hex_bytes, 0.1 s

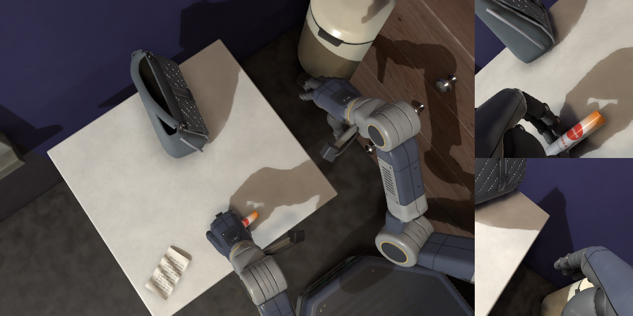R 178 976 308, 0 100 0, -58 0 81, 96, tips 15 -12 123, 21 106 124, 4 106 125, -13 107 122, -28 104 102. L -7 1093 74, 0 100 0, 58 0 -81, 15, tips 15 -30 125, 24 -61 126, 7 -60 125, -10 -40 66, -21 -39 60. Camera 1610, 0 98 21, 100 0 0

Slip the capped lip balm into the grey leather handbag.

800800800800800800000800800800800800800800800800800800800800800800800800800800800800DEB8007E07FB80080080080080F803800800800800800800
